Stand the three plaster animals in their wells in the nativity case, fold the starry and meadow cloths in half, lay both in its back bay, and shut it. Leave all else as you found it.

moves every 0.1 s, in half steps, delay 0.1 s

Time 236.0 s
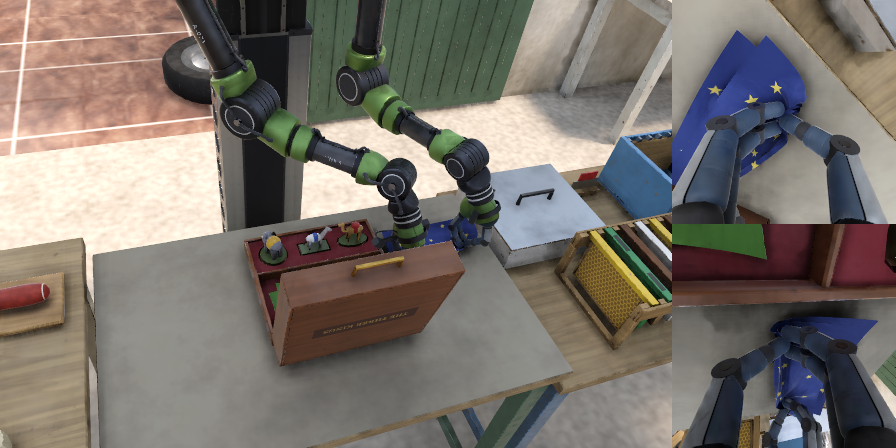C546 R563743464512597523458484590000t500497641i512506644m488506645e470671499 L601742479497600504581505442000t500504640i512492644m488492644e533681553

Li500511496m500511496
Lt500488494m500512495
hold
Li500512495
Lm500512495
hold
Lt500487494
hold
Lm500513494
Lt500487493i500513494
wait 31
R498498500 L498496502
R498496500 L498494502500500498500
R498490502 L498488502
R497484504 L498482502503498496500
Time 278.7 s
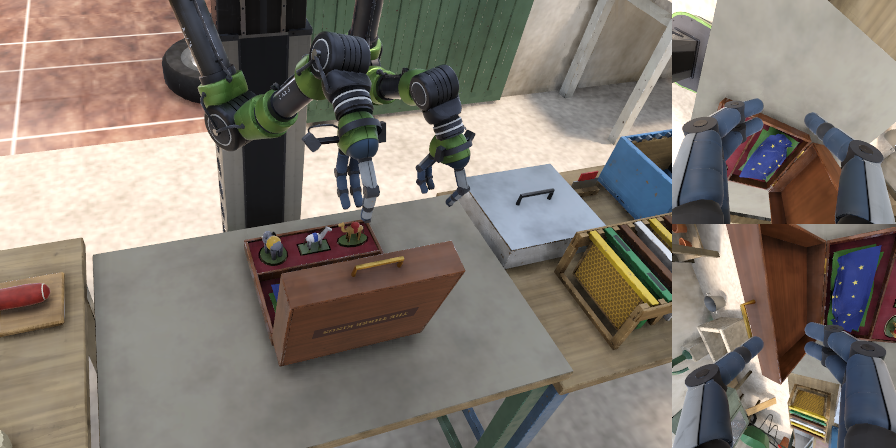C546 R525654411512592463471539588045t500469646i512531647m488530647e465669487 L576700476501600495568495427044t500531645i512470646m488470646e530680562

R523504457 L523498538500490498500
R518508462496500499500 L517500533500490498500
R513510470 L510500526
R507510479 L507500519500494500500
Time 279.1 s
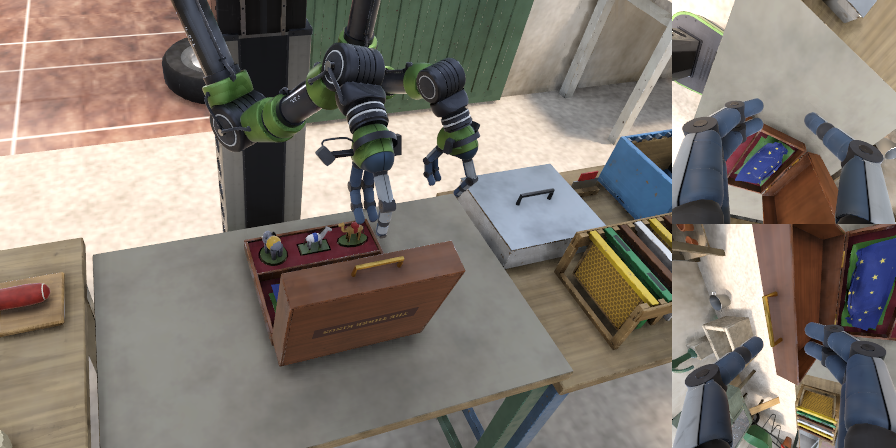C546 R530654403513591461472541587045t500469646i512531647m488530647e468667483 L581699482501600495573496431044t500531645i512470646m488470646e527680565

R502508488 L502498512
hold
R498500500
hold
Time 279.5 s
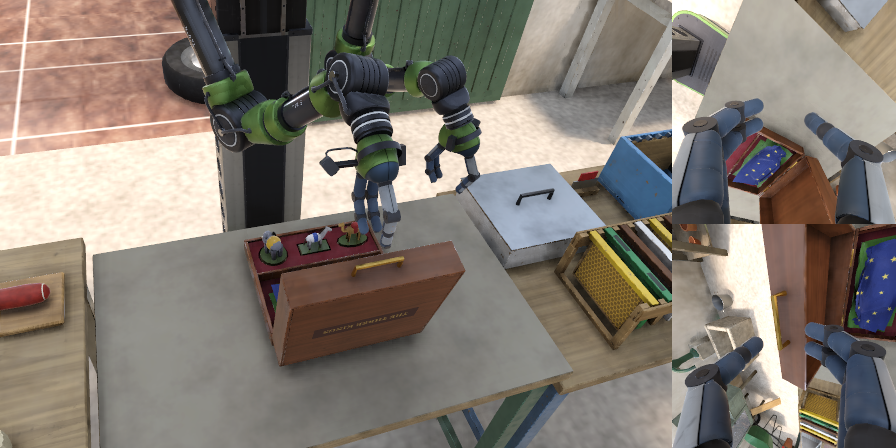C546 R531656400513591461472541586045t500469646i512531647m488530647e469666482 L582699485501600495574496433044t500531645i512470646m488470646e525679566

hold
R498498498504500501500t500503500i500498500m500498500
R501500492508500501500t500507498i500495499m500495499
R503502482514500504500t500502500i500499500m500499500
R506506475518500505500t500508498i500494499m500493499
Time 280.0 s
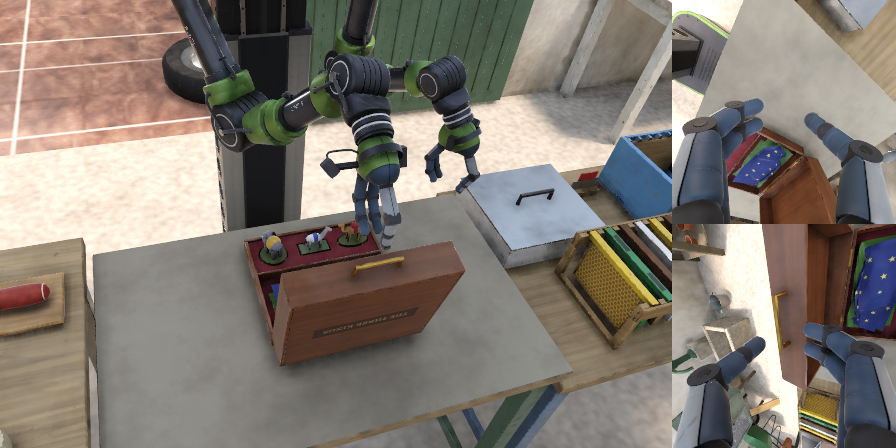C546 R531656399512592463471539588038t500473645i512528646m488528646e469665481 L582699485501600495574496433044t500531645i512470646m488470646e525679566

R504508472521500507500t500501501i500498501m500497501
R506510477523500508500t500503500i500496500m500496500
R503510482521500507500t500501501i500496500m500497500
R502512488516500504500t500505499i500496499m500495499
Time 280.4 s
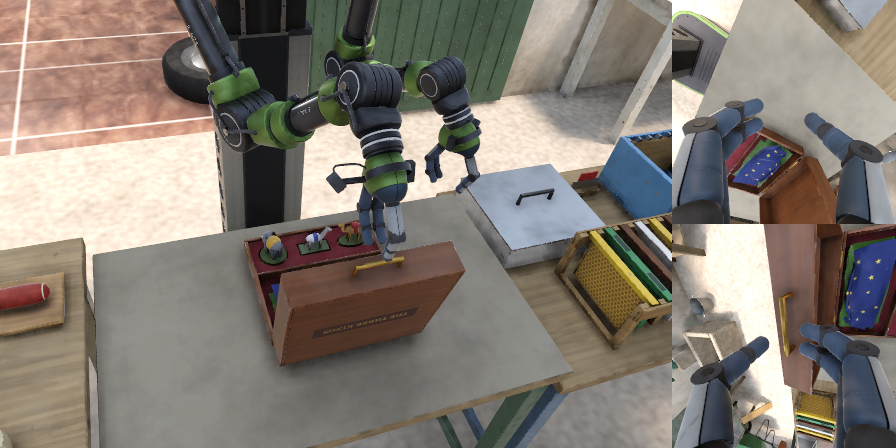C546 R532658394508597475470526592032t500475645i512525647m488524647e473660474 L582699485501600495574496433044t500531645i512470646m488470646e525679566

R499514494510500501500t500501500i500498500m500499500
R500516498506500501500t500505499i500496499m500496499
R498518498504500501500t500499501i500500501m500501501
R498520498504500501500
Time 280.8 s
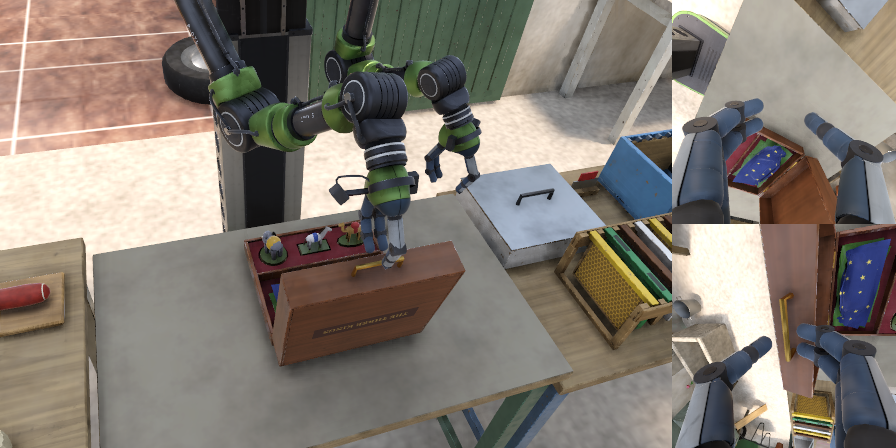C546 R533660393506598481470520593025t500479645i512521646m488520646e474658471 L582699485501600495574496433044t500531645i512470646m488470646e525679566

R498520500
R498520502504500501500m500501500
R498516502
R498510502
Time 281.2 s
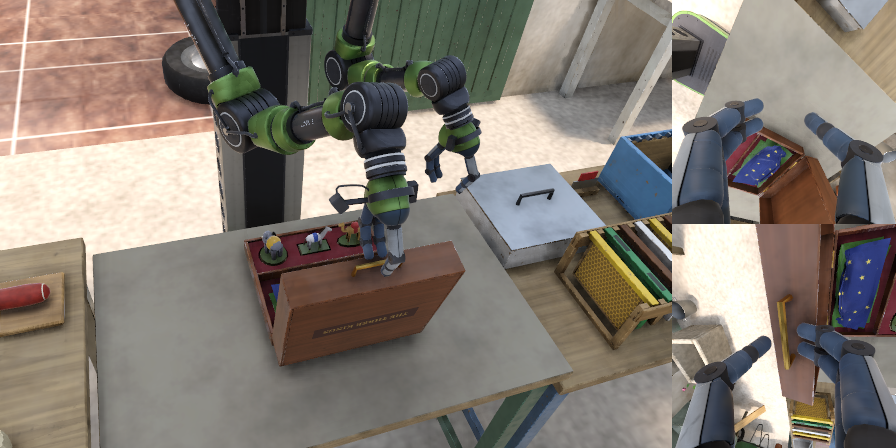C546 R533664393506598484470517594028t500477646i512522647m488522647e473658471 L582699485501600495574496433044t500531645i512470646m488470646e525679566

R498506502
hold
hold
hold
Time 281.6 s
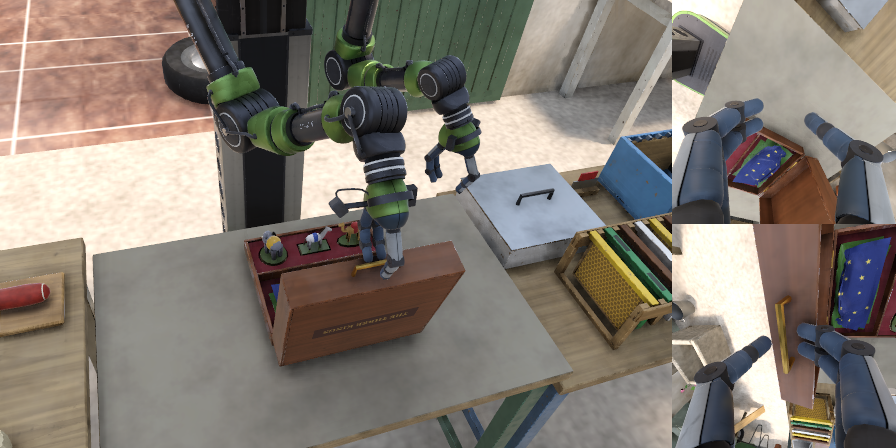C546 R533666393506599484470517594028t500477646i512522647m488522647e473658472 L582699485501600495574496433044t500531645i512470646m488470646e525679566

Rt500504500i500495500m500495500
Rt500503499i500497499m500498499
Rt500508497i500493498m500494498
Rt500502499i500498499m500498499
Rt500507498i500494499m500494499
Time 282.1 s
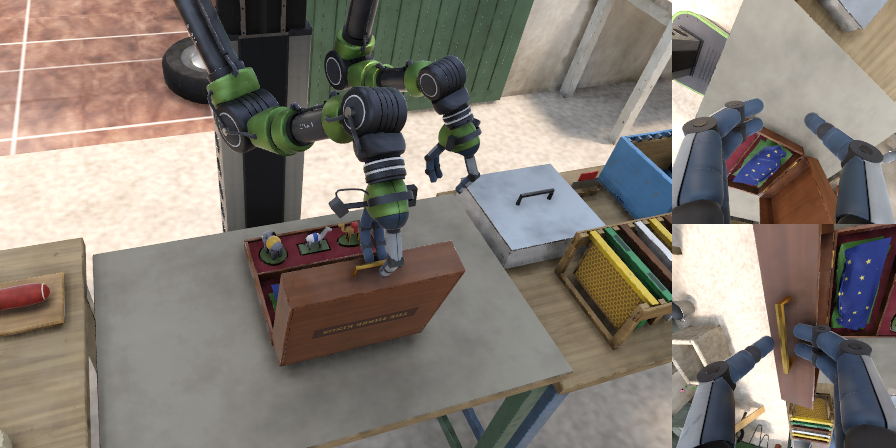C546 R533666393506599484470517594018t500483644i512518646m488518646e473658472 L582699485501600495574496433044t500531645i512470646m488470646e525679566

Rt500498502i500500501m500500501
Rt500501500i500498500m500499500
Rt500497502i500502501m500502501
Rt500502501i500497501m500498501
Rm500497501
Rt500501500i500499500m500499500
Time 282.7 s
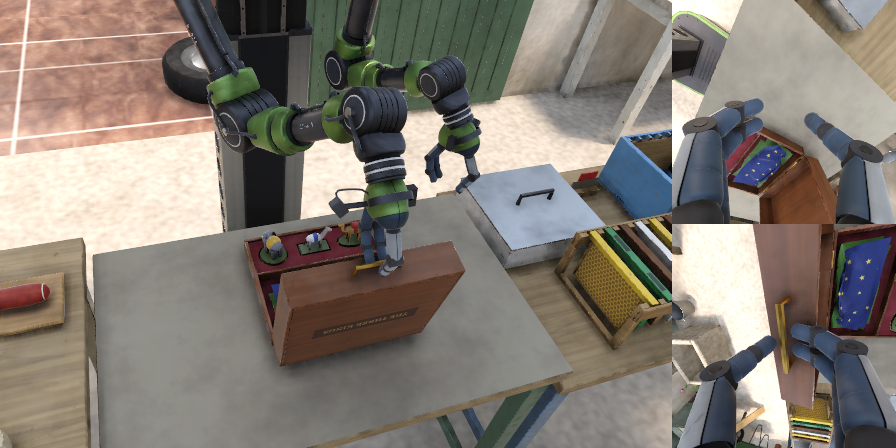C546 R533665393506599484470517594016t500483645i512516646m488517646e473658472 L582699485501600495574496433044t500531645i512470646m488470646e525679566

Rt500505499i500496499m500497499
Rt500503500i500496500m500496500
Rt500504500i500495500
Rt500504500i500495500m500496500
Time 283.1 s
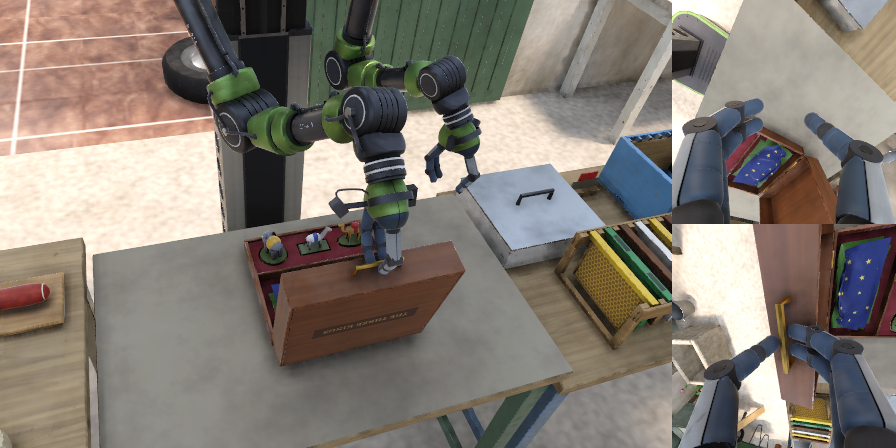C546 R533665393506599484470517594008t500487645i512512646m488513646e473658472 L582699485501600495574496433044t500531645i512470646m488470646e525679566

Rt500499500i500495500m500495500
Ri500499500m500495500
Rt500502499i500498499m500499500
Rt500508497i500494497m500496498
Rt500514494i500490495m500492495
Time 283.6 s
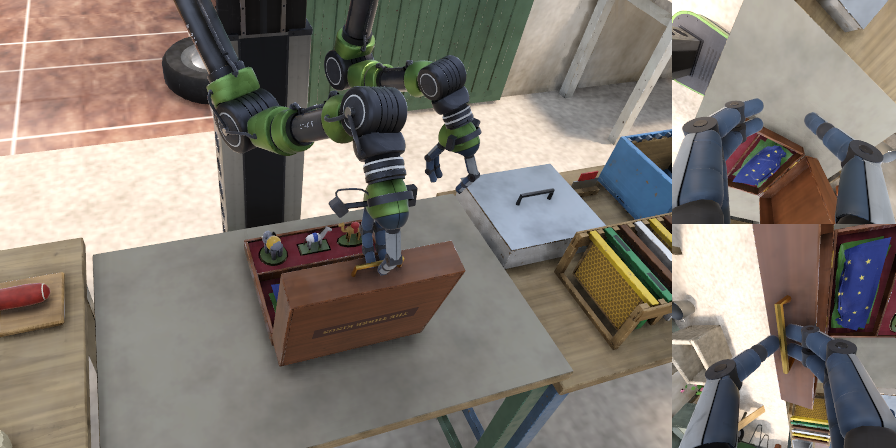C546 R533666393506599484470517594004t500488645i512509647m488509647e473658472 L582699485501600495574496433044t500531645i512470646m488470646e525679566

Rt500516493i500487494m500488494
hold
Rt500513494
Rt500509496i500487494m500488495
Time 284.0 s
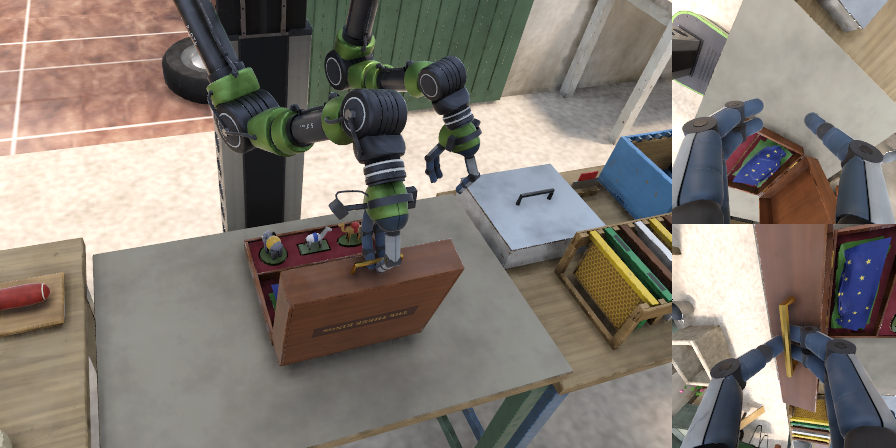C546 R533666393505599484469517594000t500495643i512507646m488507646e473659472 L582699485501600495574496433044t500531645i512470646m488470646e525679566

Ri500487494
R497492506
R496492512498500500500
R493490519
R490488525496500499500
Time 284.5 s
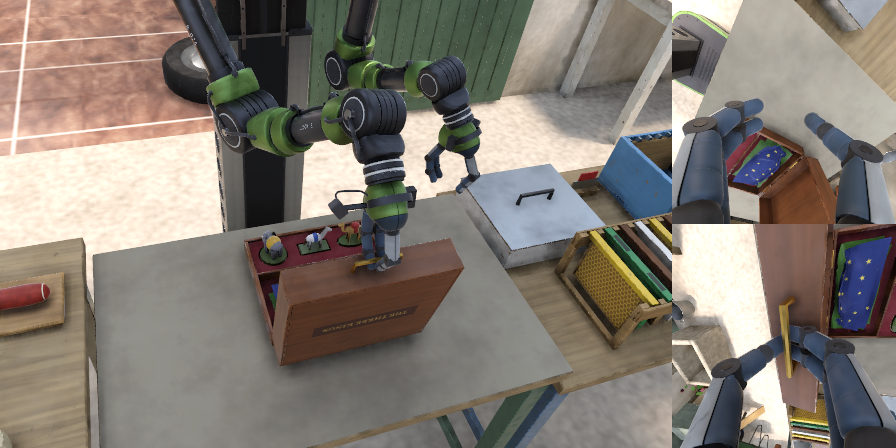C546 R533666393506598484470517594000t500495643i512506646m488506646e473659472 L582699485501600495574496433044t500531645i512470646m488470646e525679566

R489484533494500499500
R488484539494500497500
R485484546494500497500
R482486552492500497500
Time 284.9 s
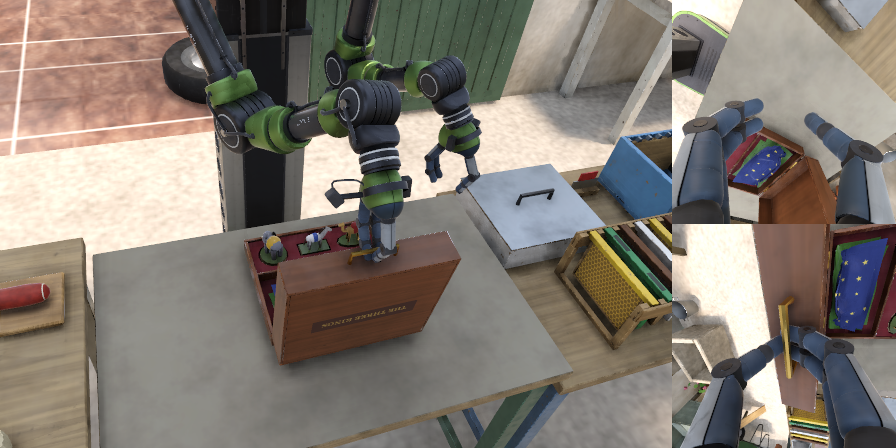C546 R531665398506598481470520593000t500495643i512505646m488505645e471662476 L582699485501600495574496433044t500531645i512470646m488470646e525679566

R479488556492500499500
R479482558492500499500
R481484558492500497500
R483486558492500497500
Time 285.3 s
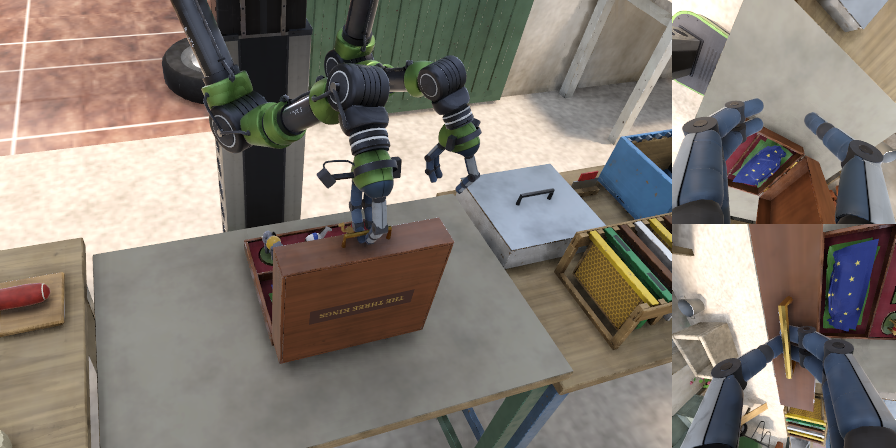C546 R529664405508597477470525592000t500495643i512505645m488505645e468667482 L582699485501600495574496433044t500531645i512470646m488470646e525679566

R483492558492500497500
R483494558492500499500
R481494560492500499500
R479494560492500499500
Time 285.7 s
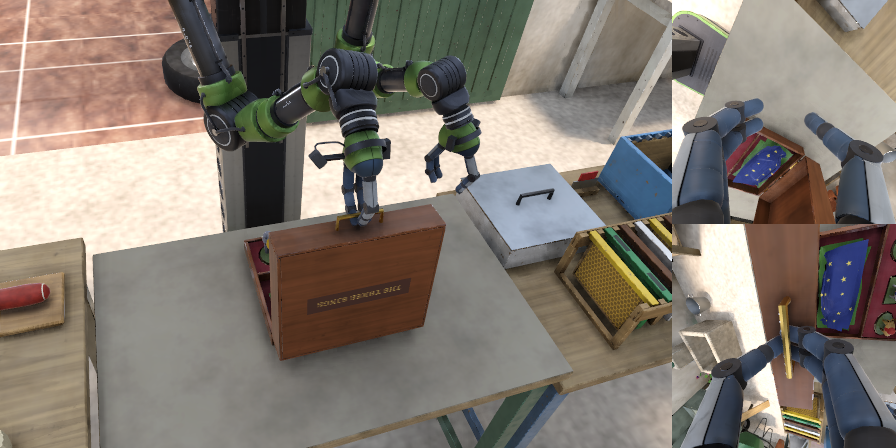C546 R526663416510595471471530591000t500495643i512505645m488505645e464671489 L582699485501600495574496433044t500531645i512470646m488470646e525679566

R479498560492500497500
R479500556492500497500
R479502556492500497500
R479504556492500497500
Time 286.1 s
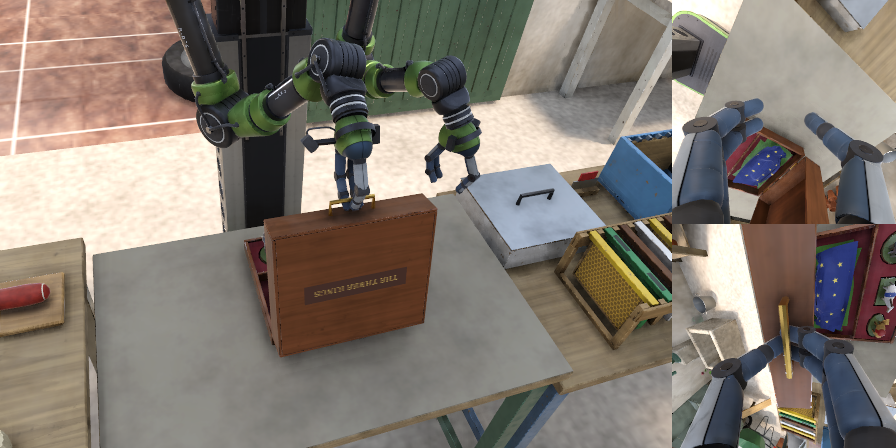C546 R523664425511594467471535589000t500495643i512505645m488505645e458675497 L582699485501600495574496433044t500531645i512470646m488470646e525679566

R479506556492500499500
R479508558492500499500
R481510558492500499500
R481512558492500497500
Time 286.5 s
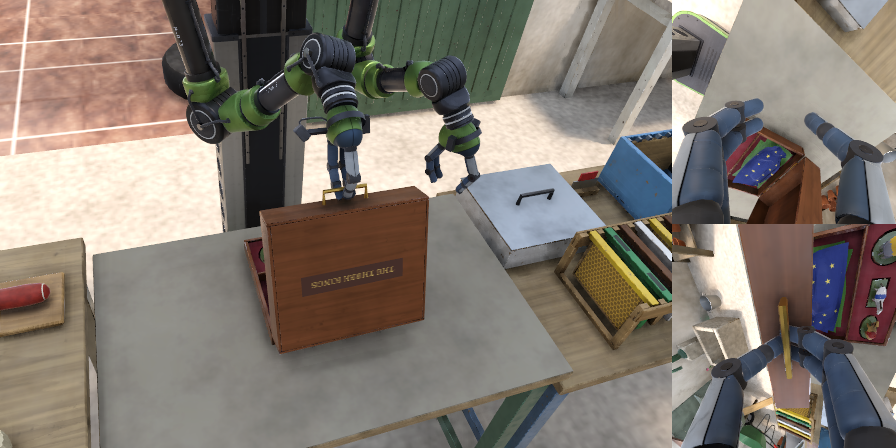C546 R520666434512592462471540587000t500496643i512504645m488505645e451678504 L582699485501600495574496433044t500531645i512470646m488470646e525679566

R482514554492500497500
R482516552492500497500
R482518552492500497500
R482520554492500497500
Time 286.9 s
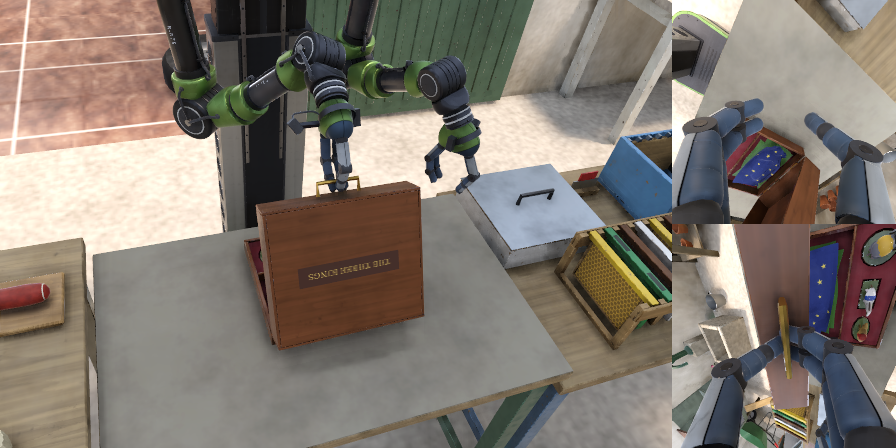C546 R517669442514589457472545585000t500496643i512504645m488505645e442680510 L582699485501600495574496433044t500531645i512470646m488470646e525679566

R482522554492500497500
R482522552492500499500
R483520548492500499500
R486516542494500499500
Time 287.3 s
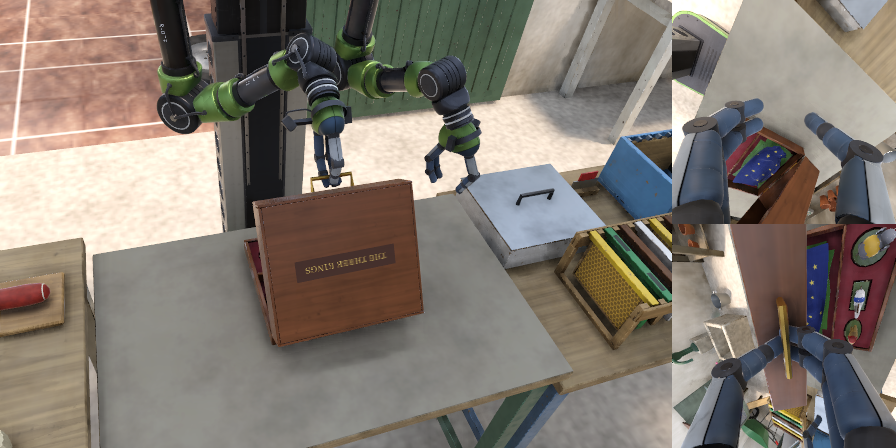C546 R514674451516587453473550583000t500496643i512504645m488504645e432681515 L582699485501600495574496433044t500531645i512470646m488470646e526679566

R486514536496500497500
R487512530496500497500
R488508525
R491504519498500500500
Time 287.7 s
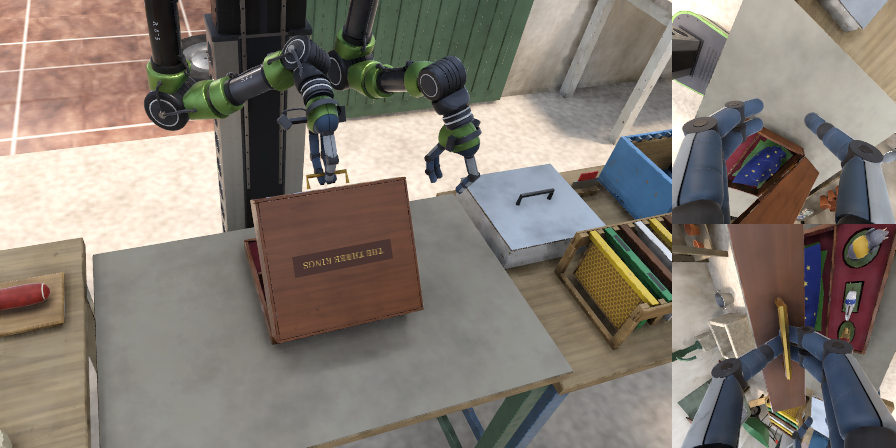C546 R512677456517585450474553581000t500495643i512504645m488504645e425681517 L582699485501600495574496433044t500531645i512470646m488470646e526679566

hold
hold
R493496507
hold
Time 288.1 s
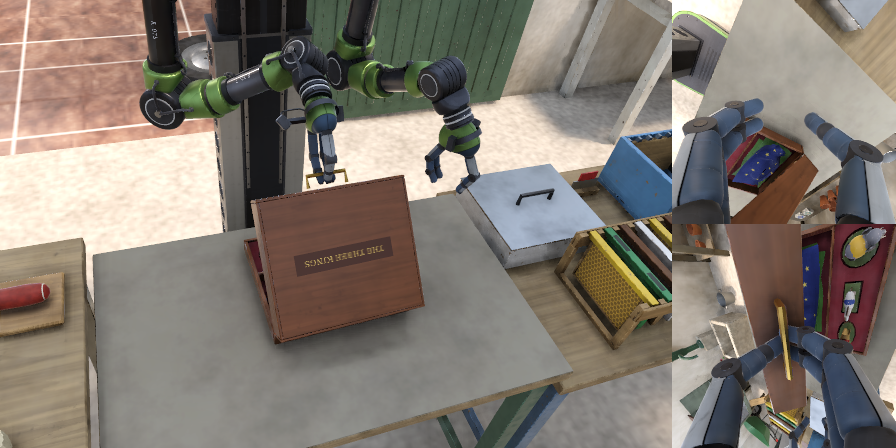C546 R512679458517584449474554580000t500495643i512504645m488504645e423681517 L582700485501600495574496433044t500531645i512470646m488470646e526679566

hold
R493496507
R493500509
R492504515498500500500
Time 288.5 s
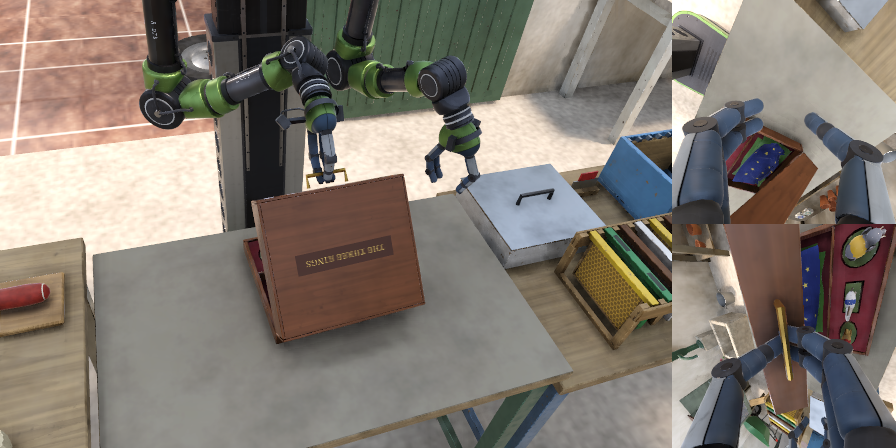C546 R512679458517584449474554580000t500495643i512504645m488504645e423681517 L582699485501600495574496433044t500531645i512470646m488470646e526679566

R489508519
R487512522496500499500
R484516524496498499500
R483520530494498499500
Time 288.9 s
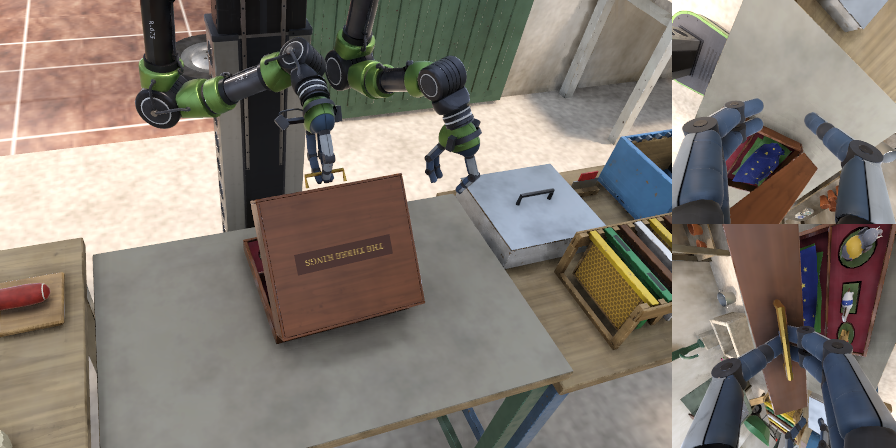C546 R511680460518584448474555579000t500495643i512504645m488504645e420681518 L582699485501600495574496433044t500531645i512470646m488470646e526679566

R483524532494498499500t500508497i500489494m500491495
R485526534494500499500
R487528532494500499500
R485530532494498499500
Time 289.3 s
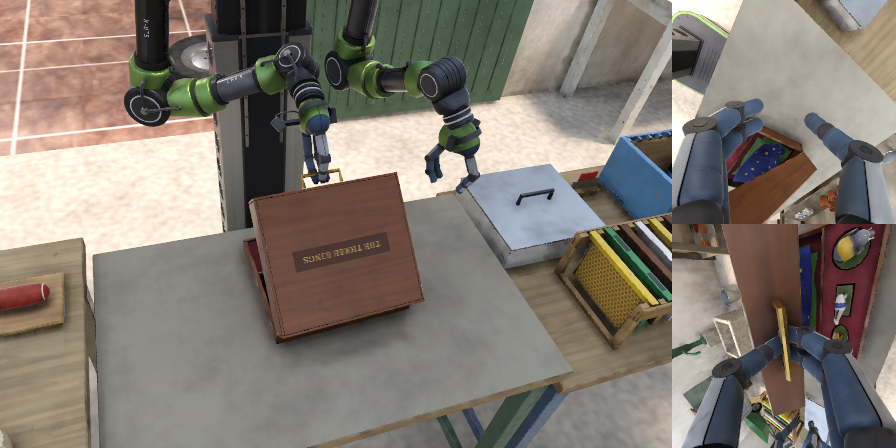C546 R509685465519581445474558577000t500495643i512503645m488504645e414680518 L582699485501600495574496433044t500531645i512470646m488470646e526679566

R485532532494498497500
R485534532494498497500
R485534530494500497500
R485536530494500499500
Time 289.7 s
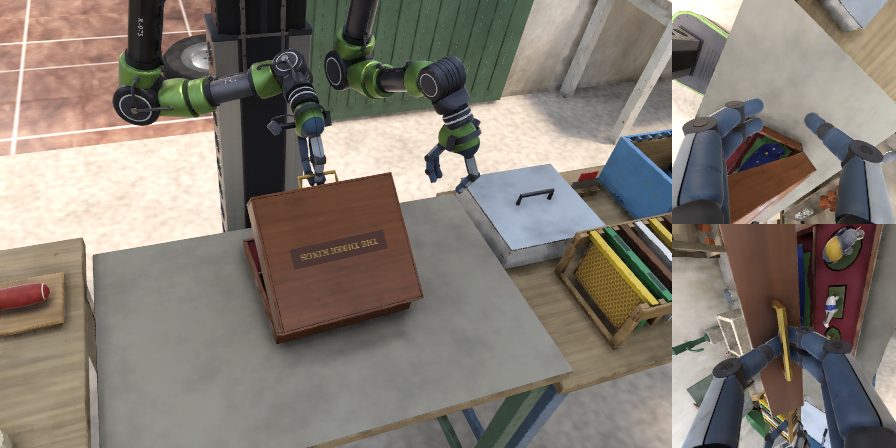C546 R508690470521579442474561575000t500496643i512503645m488503645e408678516 L582699485501600495574496433044t500531645i512470646m488470646e526679566

R488536528494498499500
R488538528494498499500
R488538526492500499500i500491496
R486538526492500499500t500511494m500493496
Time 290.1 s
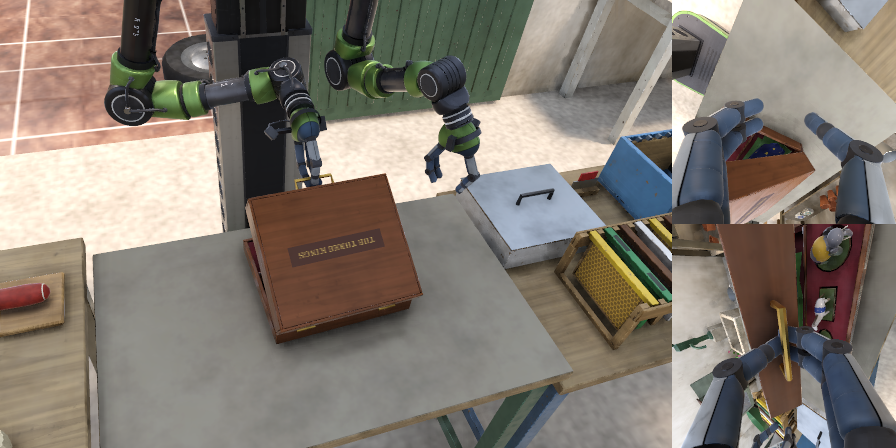C546 R506697474523576440474565572000t500496643i512503645m488503644e404677514 L582699485501600495574496433044t500531645i512470646m488470646e526679566

R488538525494500499500
R490538525494500497500
R490538525494500497500t500510495m500492497
R490540525494500499500
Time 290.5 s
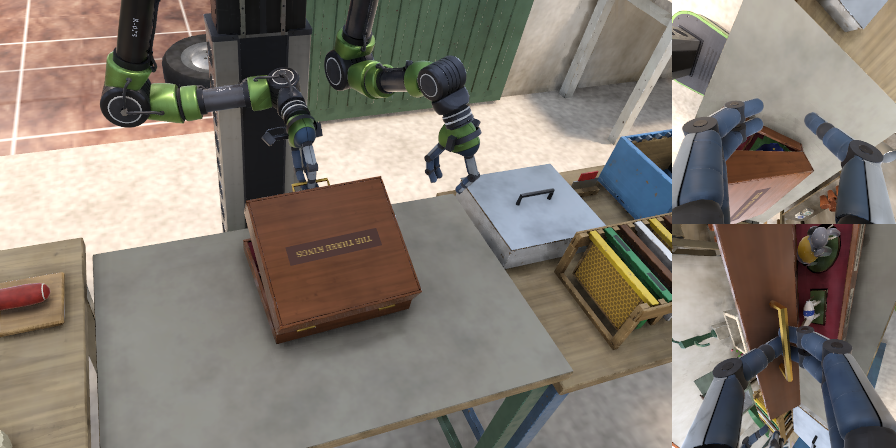C546 R505703477524573436475568569000t500497643i512503645m488504644e402677511 L582699485501600495574496433044t500531645i512470646m488470646e526680566

R492540523494500499500
R493540521494502499500m500492496
R495542521494502497500
R495544519494500497500
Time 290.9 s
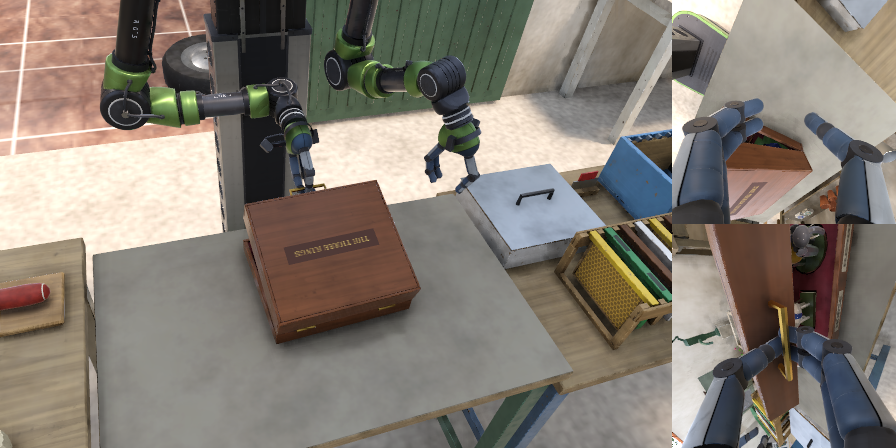C546 R504710481525570433476571566000t500497643i512503645m488504645e402677509 L582699485501600495574496433044t500531645i512470646m488470646e526680566

R495544518494500499500
R495546518494500499500
R496544516492500499500
R496542514
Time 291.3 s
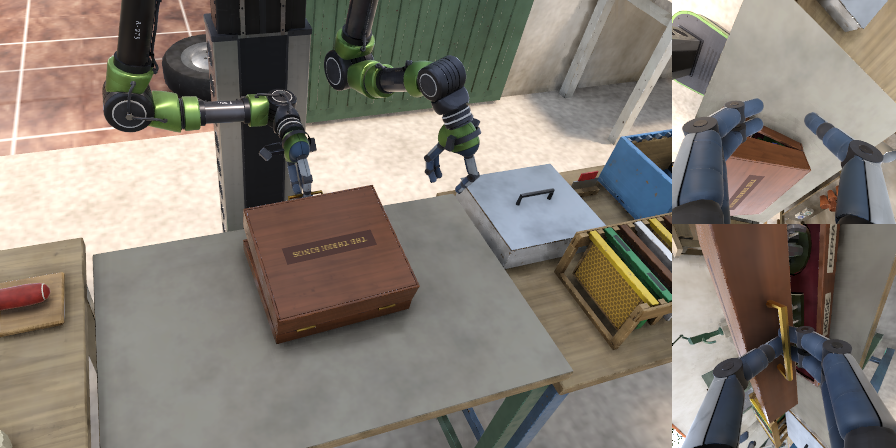C546 R503718483526567431477574563000t500497643i512503645m488503645e404677507 L582699485501600495574496433044t500531645i512470646m488470646e526680566

R499536510494500499500
R499530508
R497526508496502497500
R497520506t500510495
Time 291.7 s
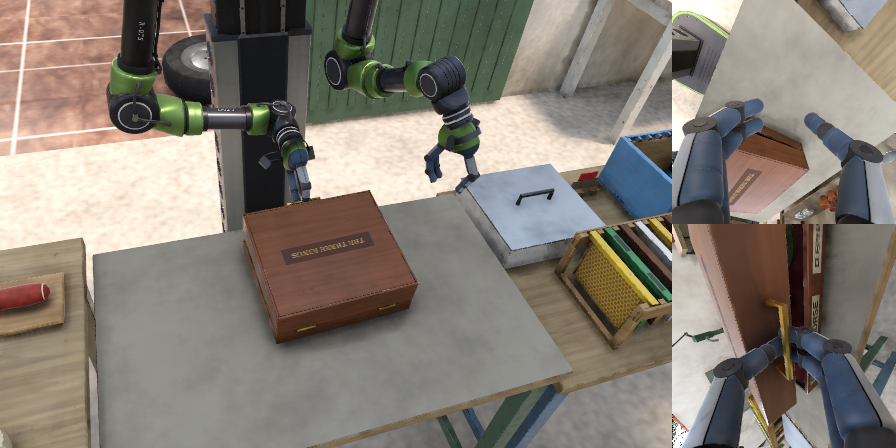C546 R503724484526564428477576560000t500497643i512503645m488503645e407678507 L582699485501600495574496433044t500531645i512470646m488470646e526680566

R497514504498500500500
hold
hold
hold
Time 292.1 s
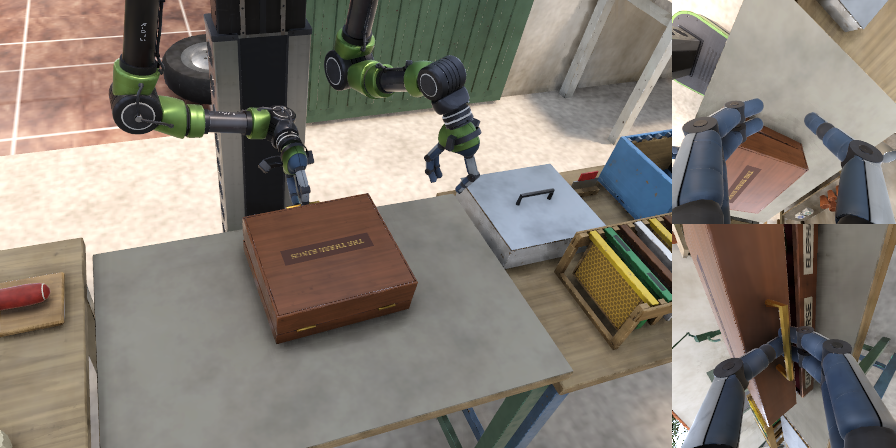C546 R503727485527563427478577560000t500497643i512503645m488503645e408678507 L582699485501600495574496433044t500531645i512470646m488470646e526680566

R497502504
R499506504
R497508504498500500500
R497508506
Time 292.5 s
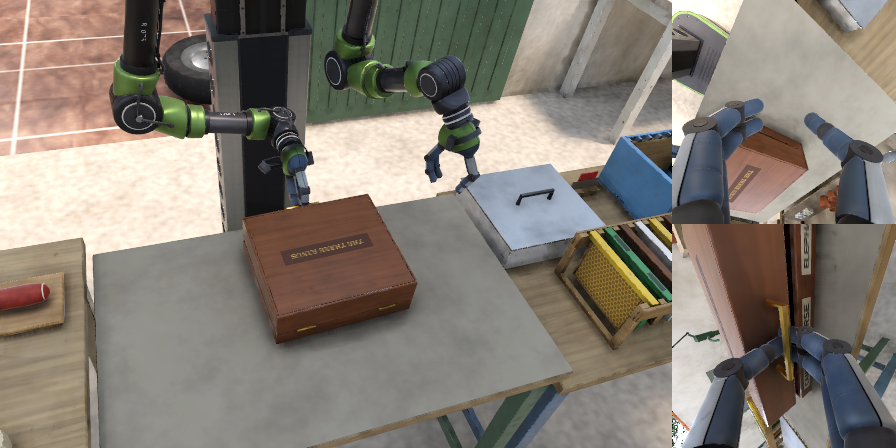C546 R503728485527563427478577559000t500497643i512503645m488503645e408678507 L582699485501600495574496433044t500531645i512470646m488470646e526680566

R497506504
R497506504
R497506504498500500500
R497506504
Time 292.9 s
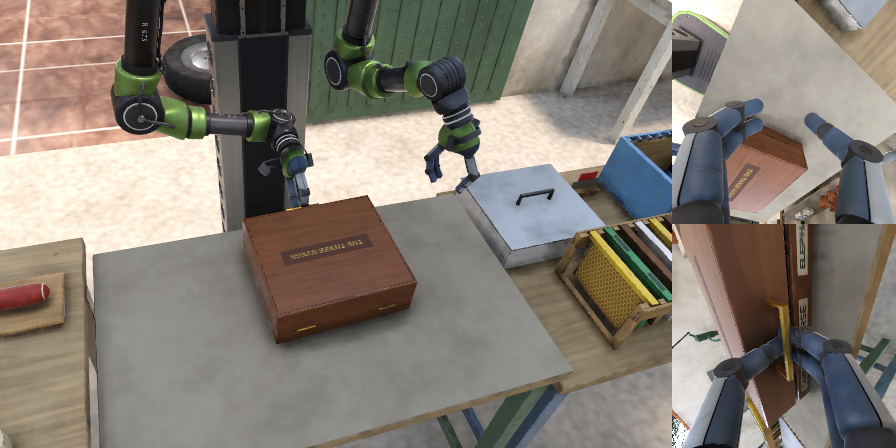C546 R502730485527563427478578559000t500497643i512503645m488503645e409678507 L582699485501600495574496433044t500531645i512470646m488470646e526680566

R498506502
R498504502
R497504504
hold
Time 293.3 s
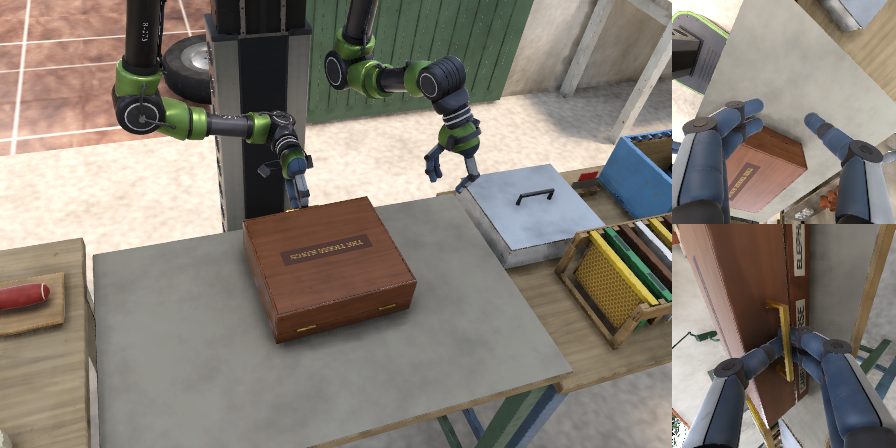C546 R502731485527562426478578558000t500497643i512503645m488503645e409678507 L582699485501600495574496433044t500531645i512470646m488470646e526680566

R497502504498500498500
R495502503
hold
R497500504
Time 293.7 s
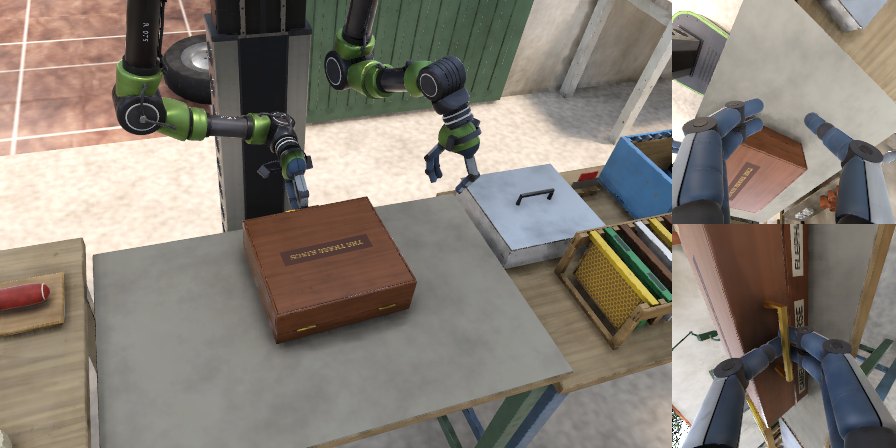C546 R502731485527561426479579558000t500497643i512503645m488503645e409678507 L582699485501600495574496433044t500531645i512470646m488470646e526680566

R497500504
Ri500491496
hold
R498504502t500506497i500495498m500495498
Rt500499500i500501500m500500501
Rt500492502i500508501m500507501
R500500502t500492502i500508501m500508501
Rt500493502i500507501
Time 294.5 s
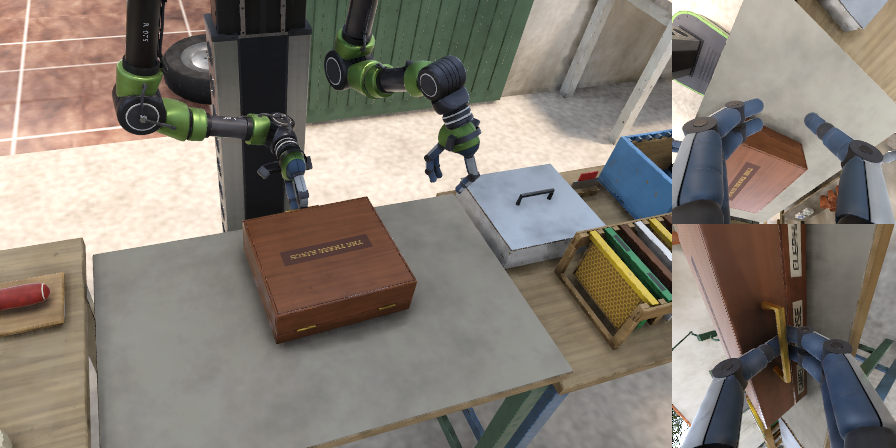C546 R502732485527561426479579558000t500495644i512504646m488504646e409678507 L582699485501600495574496433044t500531645i512470646m488470646e526680566

Rm500504501
Rt500495500i500505500m500505500
R498500502m500504500
R495500503t500495500i500504500m500504500
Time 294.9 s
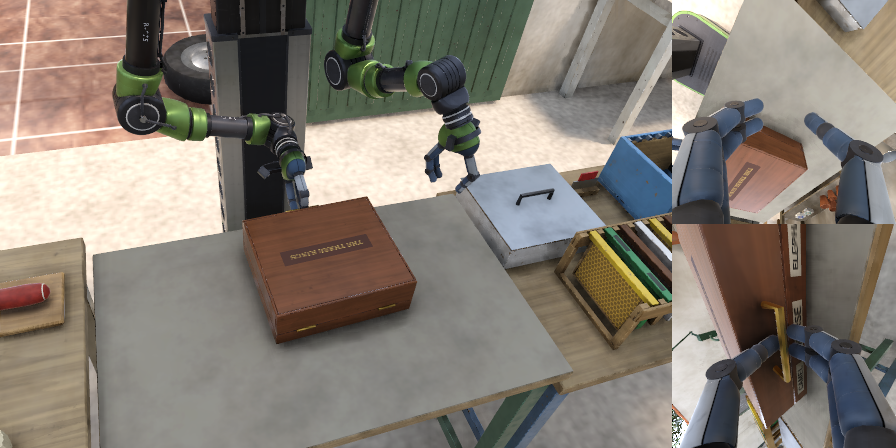C546 R502732486527561426479579558008t500487645i512512646m488512646e410679507 L582699485501600495574496433044t500531645i512470646m488470646e526680566

R495500505t500492501i500505500m500505500
R497500506t500491501i500505500m500505500
R497498508t500492501
R497494510t500493501
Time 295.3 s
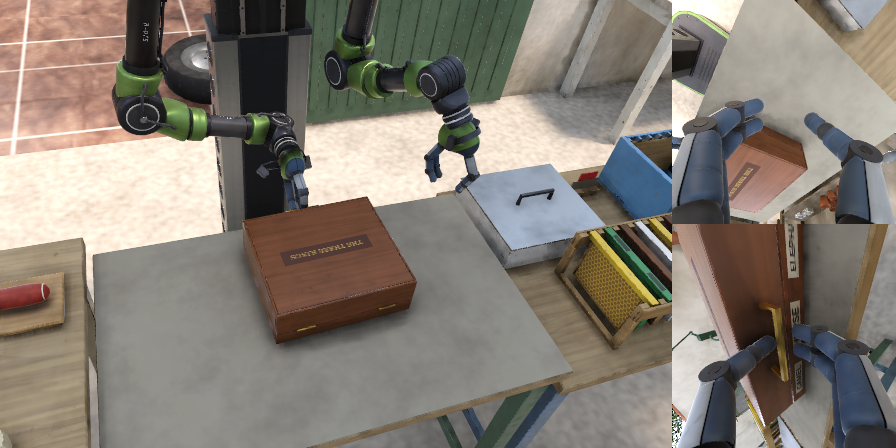C546 R502732486527561426479579558019t500481645i512518646m488518646e410678507 L582699485501600495574496433044t500531645i512470646m488470646e526680566

R496490512
R496488514
R493486517t500502500
R491482519t500504499
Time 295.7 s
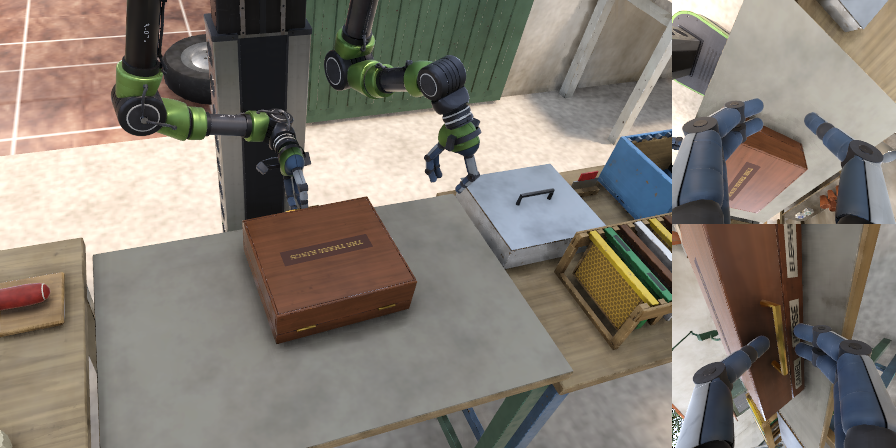C546 R501731488527561426479579558027t500476646i512519646m488519646e410678506 L582699485501600495574496433044t500531645i512470646m488470646e526680566

R491480521
R493480519t500502500
R496486516t500501500
hold
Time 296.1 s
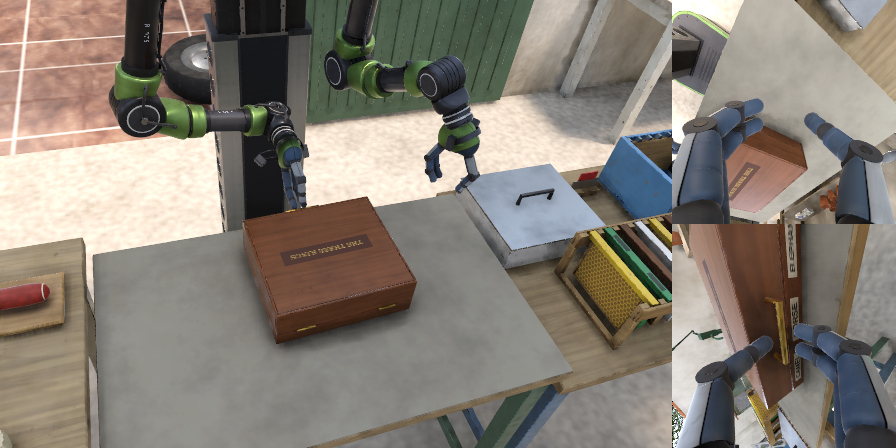C546 R500727492528561426479579558023t500479645i512519646m488519646e409678504 L582699485501600495574496433044t500531645i512470646m488470646e526680566

hold
hold
R498490500504500503500t500498500i500502500m500502500 Lt500502500i500498500m500498500
R496480497506502503500t500495500i500505500m500505500 L500498502t500505500i500495500m500496500
R494468497510502503500i500505500m500505500 L502496502t500505500i500495500m500495500
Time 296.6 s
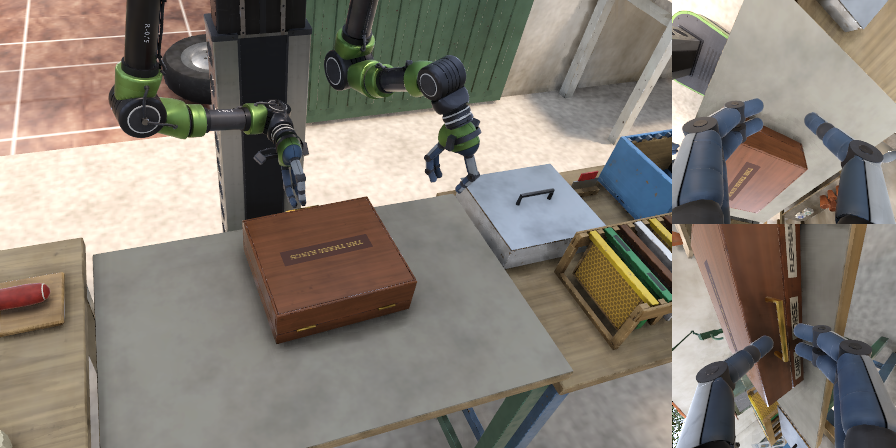C546 R499727492527562426479579558023t500479645i512519646m488519646e409678504 L582699485501600495574496433044t500531645i512470646m488470646e526680566

R494460497510502503500t500496500i500504500m500504500 L502494502
R492450497513502506500t500494500i500507500m500507500 L504492503t500506500i500494500m500493500
R491446495515502506500t500496500i500505500m500504500 L504492503t500504500i500496500m500496500
R491444493515502506500t500490500i500510500m500510500 L504492503t500509500i500491500m500491500
